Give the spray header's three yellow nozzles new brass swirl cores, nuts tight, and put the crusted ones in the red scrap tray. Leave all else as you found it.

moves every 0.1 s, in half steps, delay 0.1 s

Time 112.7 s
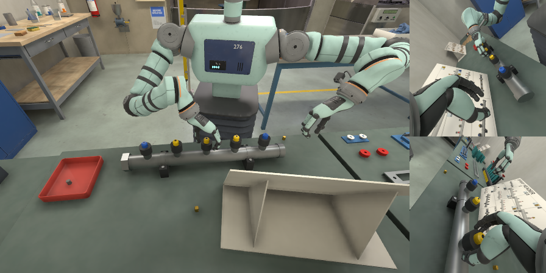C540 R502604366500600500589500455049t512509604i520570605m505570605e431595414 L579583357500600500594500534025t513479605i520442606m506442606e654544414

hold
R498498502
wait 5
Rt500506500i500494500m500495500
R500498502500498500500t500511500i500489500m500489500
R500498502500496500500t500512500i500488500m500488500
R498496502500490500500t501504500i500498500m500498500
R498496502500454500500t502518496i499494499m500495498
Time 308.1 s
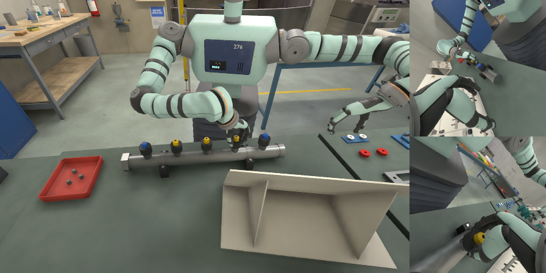C540 R527604369499600500596501529026t502520603i523558605m505560605e447584397 L604583360500600500600500500060t512497605i520424605m506424605e657545423

Rt522532487i495482494
Rt523531487m498486494
Rt524532487i497482494
Rt517525492i497486496m498489496
Rt506508499i498495499m501497499
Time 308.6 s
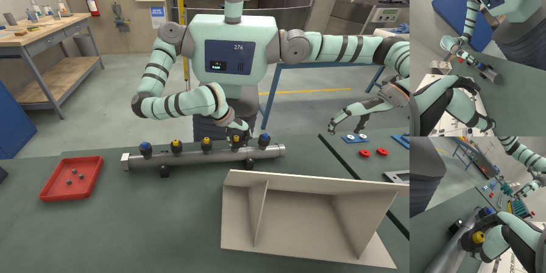C540 R528604369500600500599500511024t503521603i521559605m504557604e446586399 L604583360500600501600500500060t512497605i520424605m506424605e657545423

Rt499499500i499500500m501502501
Rt499498500i500501500m501502501
R494496509500500500500t501498500i500502500m501502500
R495496505t502498500i500502500m501502500
R498496502t504494500i500505499m502505499
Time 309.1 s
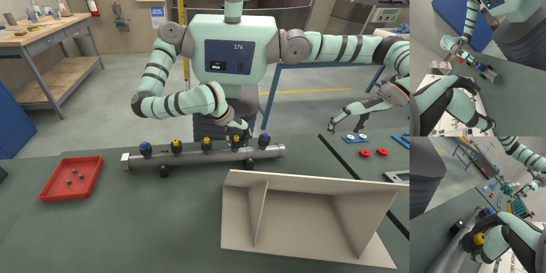C540 R527604370500600500599500511031t500518603i521561606m505562606e446586399 L604583360500600500600500500060t512497605i520424605m506424605e657545423

R500488502t509488501i499510500m501511499
R500474502500502500500t509486501i499514500m500516499
R498450502t508484501i499517500m499517500
R497430504t505487501i500513500m499513501
R490416509m499506501
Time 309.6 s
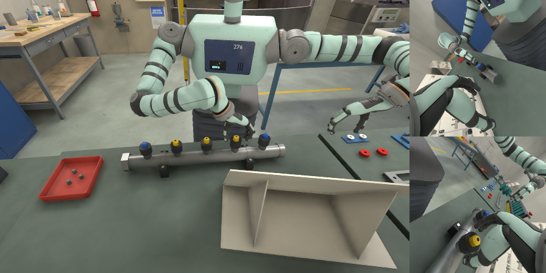C540 R527596370500600500600500510065t510501604i520578606m506580605e446581396 L604583360500600500600500500060t512497605i520424605m506424605e657545423

R479408515i500503500
R461412526
R448422534
R445430537
R447438536
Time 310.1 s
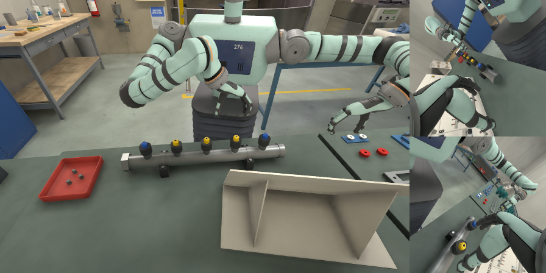C540 R518574375500600499600500510076t512495605i520583605m505583606e438569393 L604583360500600500600500500060t512497605i520424605m506424605e657545423

R459454528e479482505
R475470518
R488486510
hold
R498498502
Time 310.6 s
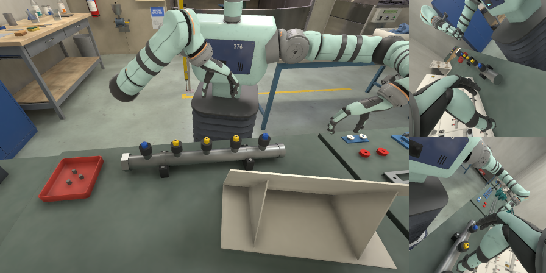C540 R511565381500600500600500510076t512495605i520583605m505583606e435567394 L604583360500600500600500500060t512497605i520424605m506424605e657545423

hold
hold
hold
hold
hold
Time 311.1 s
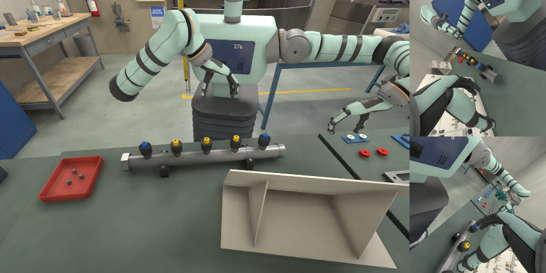C540 R511565380500600500600500510076t512495605i520583605m505583606e435567394 L604583360500600500600500500060t512497605i520424605m506424605e657545423

hold
hold
hold
hold
hold
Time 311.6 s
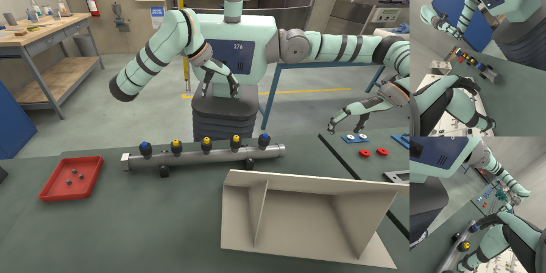C540 R511565380500600500600500510076t512495605i520583605m505583606e435567394 L604583360500600500600500500060t512497605i520424605m506424605e657545423

done
